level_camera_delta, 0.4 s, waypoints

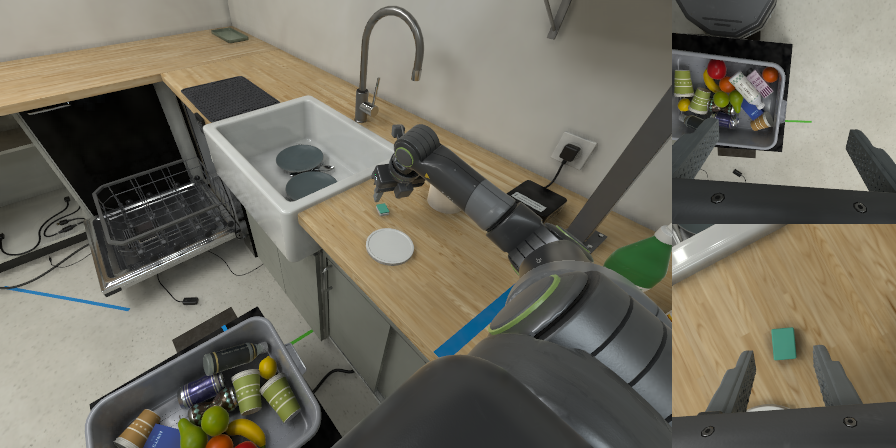R 132 502 620, -10 90 42, 97 0 23, 49. L -410 316 -69, 0 100 0, -80 0 -60, 110. Camera 575, 0 70 72, 100 0 0

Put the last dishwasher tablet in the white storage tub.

R500555514500499500497 L500500500
